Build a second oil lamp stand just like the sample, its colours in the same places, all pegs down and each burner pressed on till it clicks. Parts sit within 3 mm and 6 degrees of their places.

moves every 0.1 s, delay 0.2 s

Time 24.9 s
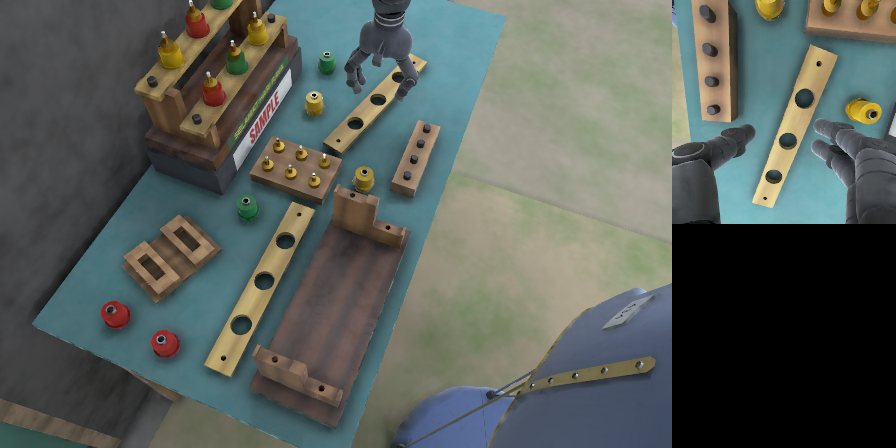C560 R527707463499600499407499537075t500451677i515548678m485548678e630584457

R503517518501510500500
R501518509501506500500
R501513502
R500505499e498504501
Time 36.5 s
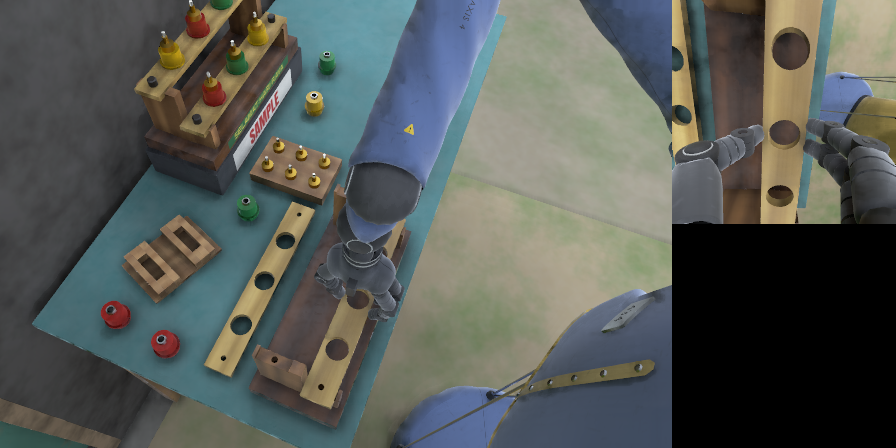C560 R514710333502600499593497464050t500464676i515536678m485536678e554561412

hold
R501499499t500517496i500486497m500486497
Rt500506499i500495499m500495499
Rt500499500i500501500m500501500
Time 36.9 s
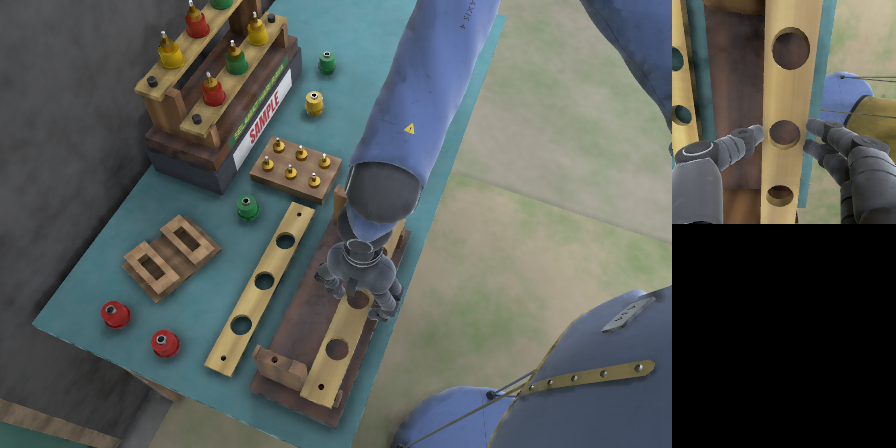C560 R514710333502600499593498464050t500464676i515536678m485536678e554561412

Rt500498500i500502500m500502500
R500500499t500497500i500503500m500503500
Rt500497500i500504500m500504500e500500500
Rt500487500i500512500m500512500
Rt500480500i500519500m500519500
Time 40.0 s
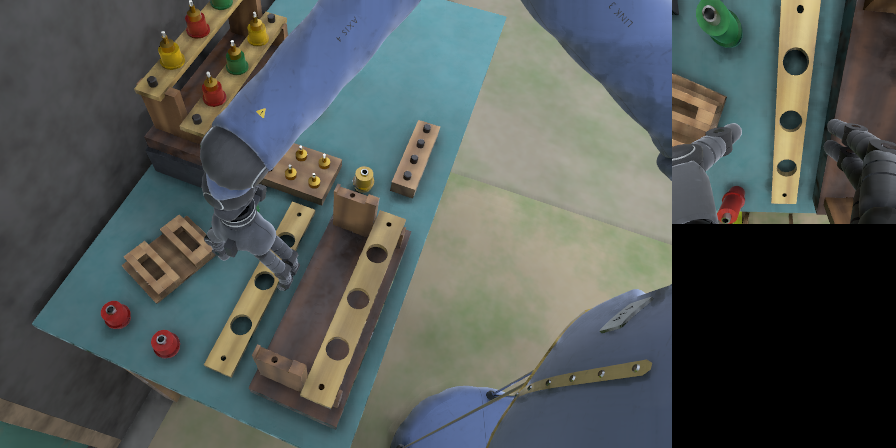C560 R464716351502600498593498464112t500432676i515566678m485566678e540570404

R501501499
hold
hold
hold
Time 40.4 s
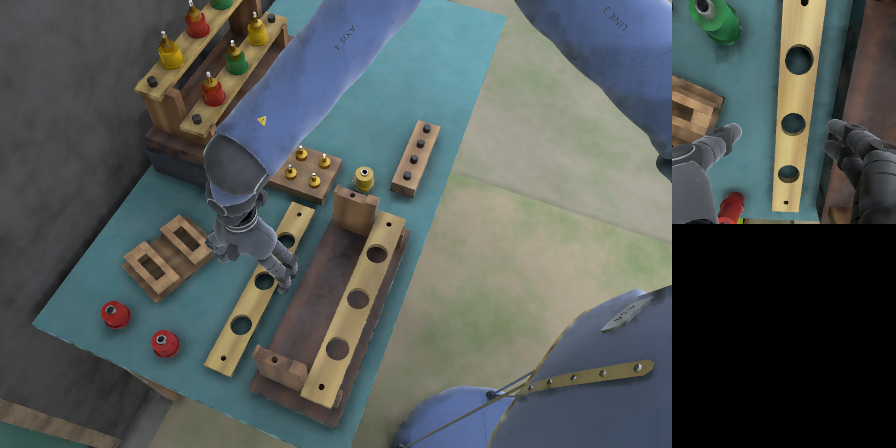C560 R464718351500600499593499464112t500432676i515566678m485566678e540572404

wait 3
R500499499
hold
hold
R500499498
hold
R500504498
R500513499
R499519499
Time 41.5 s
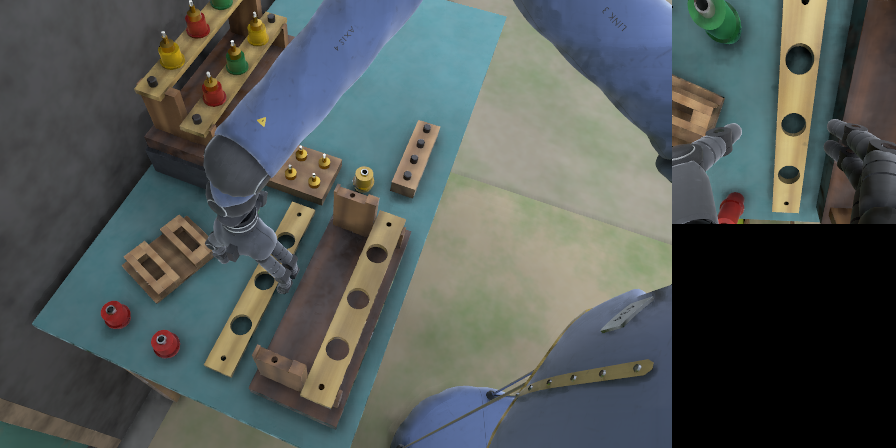C560 R464719351500600499593499464112t500432676i515566678m485566678e540572404

R499519499
R500514498
R501508498
R501503499
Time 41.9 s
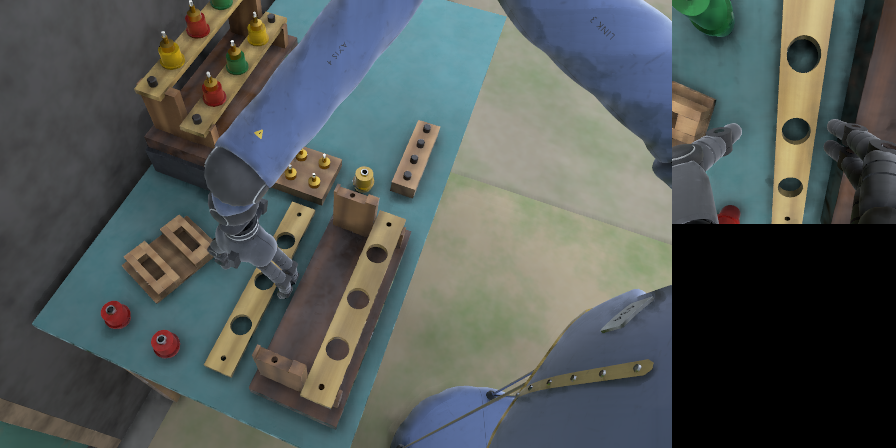C560 R464727351501600499593499464112t500432676i515566678m485566678e537578405

hold
R500499499
hold
hold
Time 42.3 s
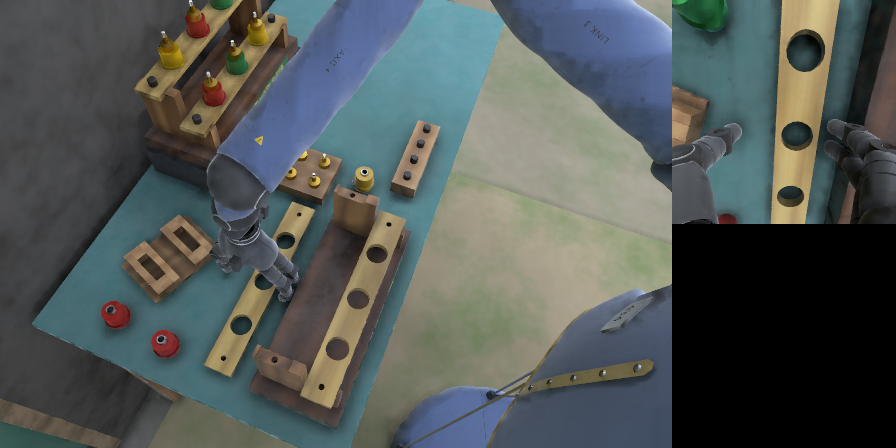C560 R464729351500600499593499464112t500432676i515566678m485566678e536580405

Rt500509500i500491500m500491500
Rt500513500i500488500m500487500
Ri500488500m500487500
Ri500488500m500487500
Rt500503500i500488500m500488500
Rt500503500i500488500m500501500
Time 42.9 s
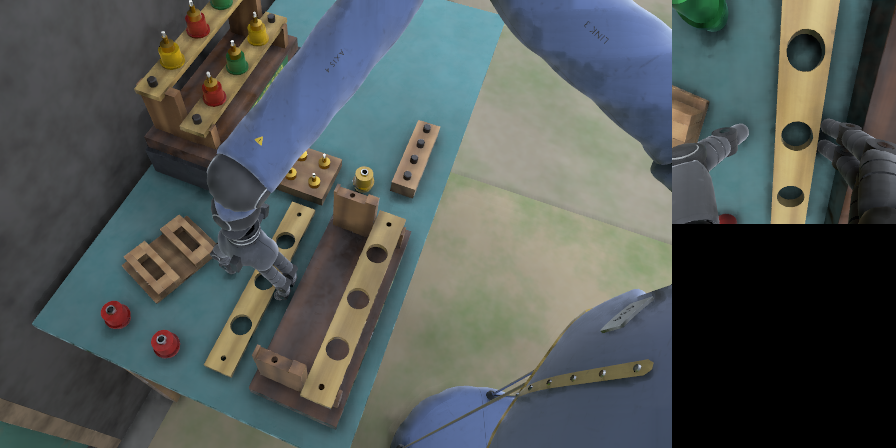C560 R464729351500600499593499464090t500443676i515556678m485556678e536580405

Rt500506500i500488500
Rt500511500i500501500
Rt500512500i500503500
Rt500512500
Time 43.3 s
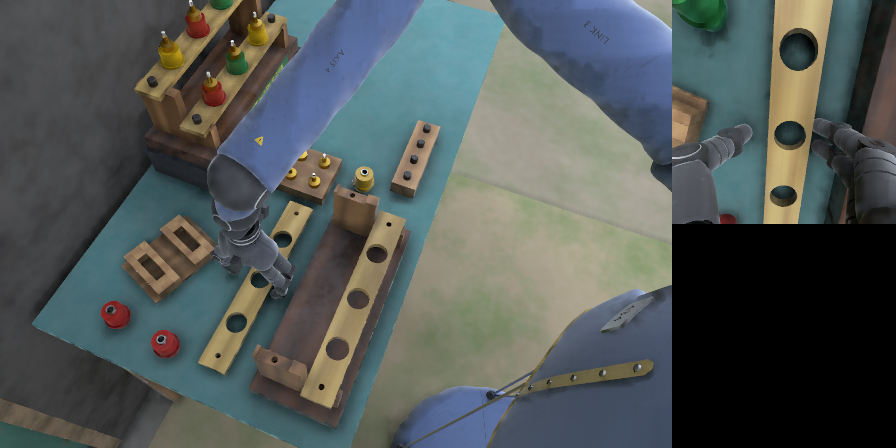C560 R464729351500600499593499464078t500447676i515544678m485551678e536580405

Rt500512500
Rt500502499i500495499m500496500
Rt500508498i500487499m500488500
Rt500503500i500493500m500492500
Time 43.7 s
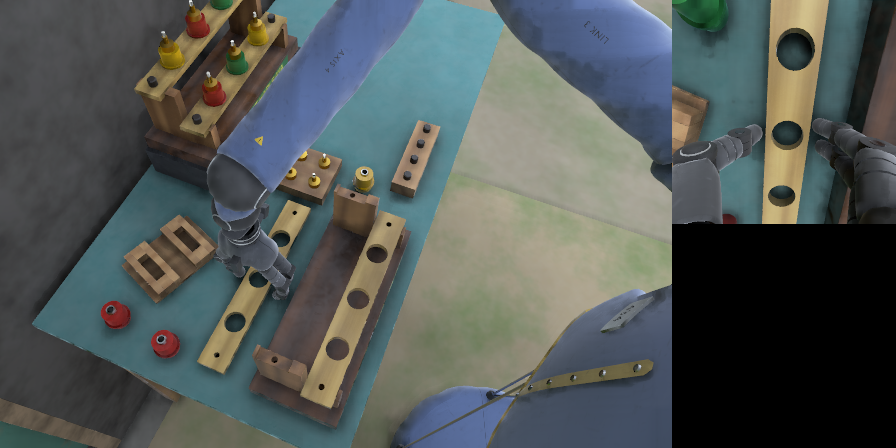C560 R464729351500600499593499464066t500461677i515547678m485554678e536580405

Ri500494501m500488500
Rt500498501i500502500m500488500
R500496499m500488500
R500490499t500506499i500495499m500498500
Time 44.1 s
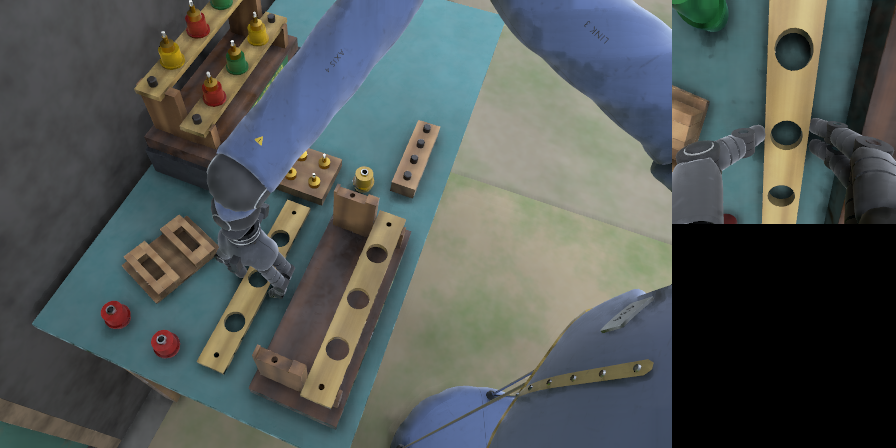C560 R464729351500600499593499464056t500465676i515541678m485544678e536580405

R500480498t500518495i500487498m500495498e504488498
R501469498t500527491i500480496m500489496e508480497
R504459497t500523493i500481496m500484496e512475499
R507452496t500489504i500501502m500498502e515472499
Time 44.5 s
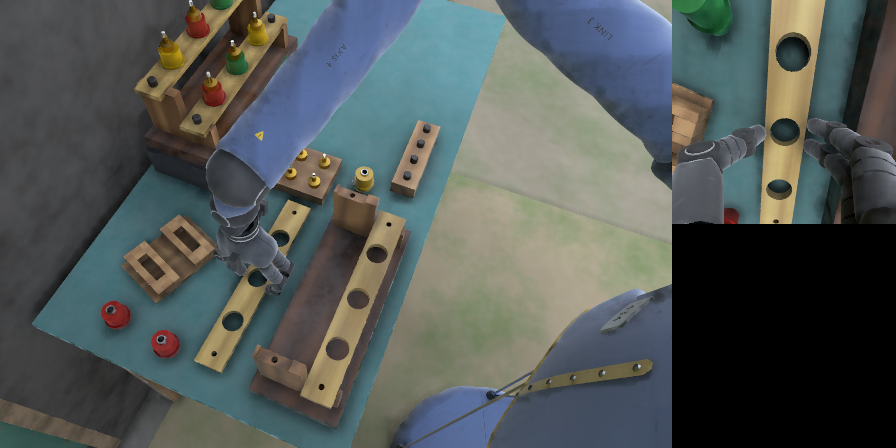C560 R464725351500600499593499464046t500469676i515537677m485537678e537577405

R511448495500500499500m500503503e518469499
R517449493500500498500e521469499
R525453491500501497500e522471500
R533460488499500496500e522476503
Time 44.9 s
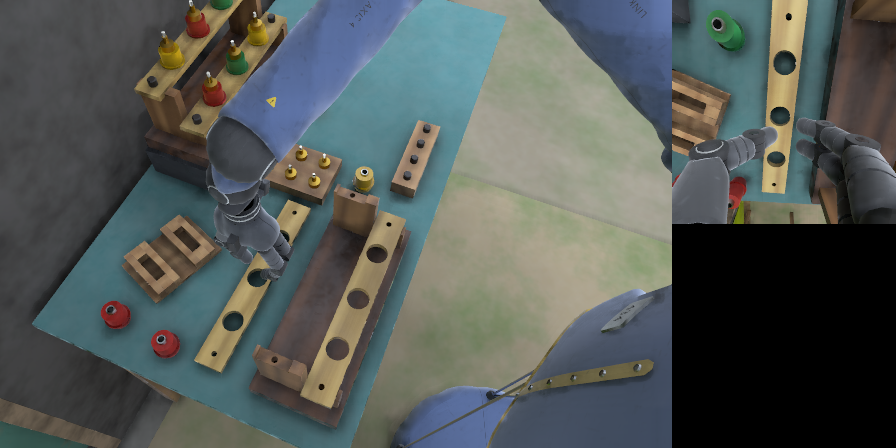C560 R467706350500600499593500464031t500475675i515528677m485529677e545563404

R539467485499500496500t500499500e522479504
R544473484500500495500e521482505
R541482485500500495500e516488505
R533492487499500496500e510495505
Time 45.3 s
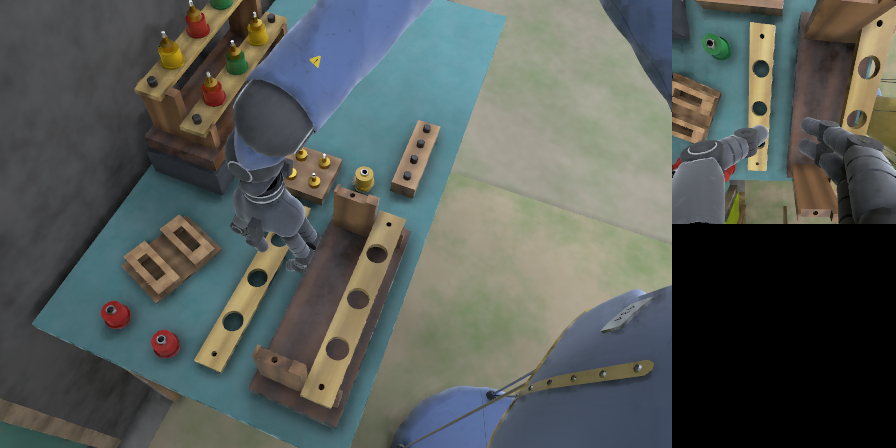C560 R481688346504600498593496464041t500468677i515531678m485531678e556550406

R521500491499500497500
R509505496
R502506498
hold
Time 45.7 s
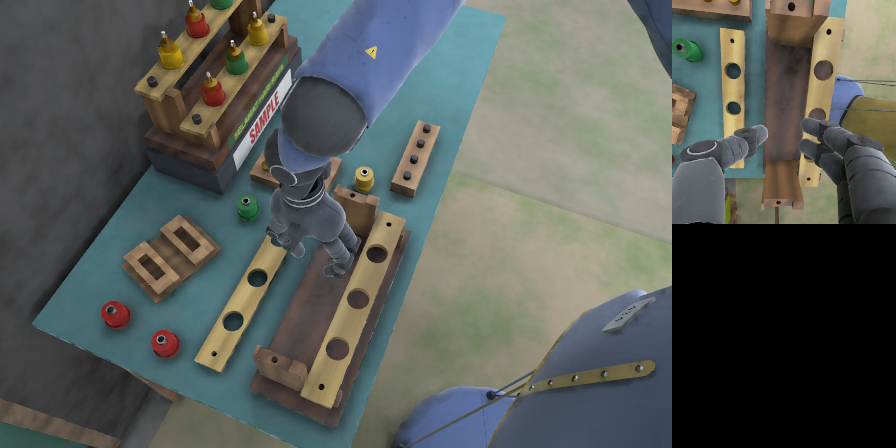C560 R495684341508600498593492464042t500467677i515531678m485531678e562546408

R500500498
hold
hold
hold
R494499501t500492500i500508500m500508500
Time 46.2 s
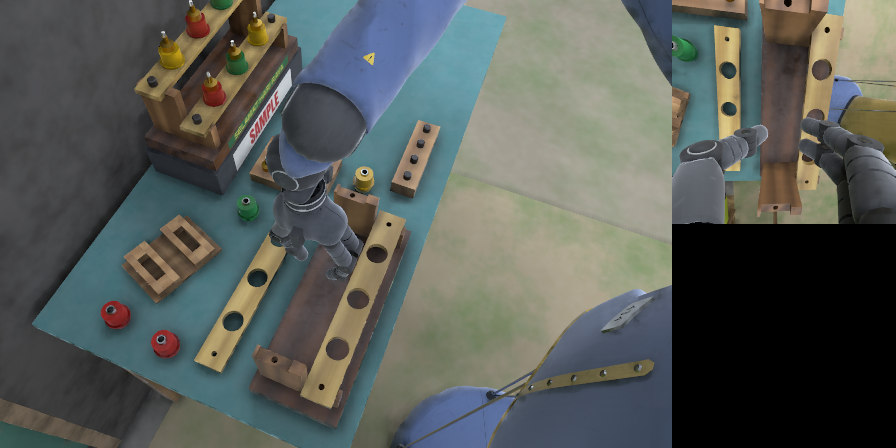C560 R496686341509600498593491464042t500467677i515531678m485531678e561548408

R488502503t500483500i500517500m500517500
R481511505501501501500
R475520507501501503500m500511500
R472526508e481520499
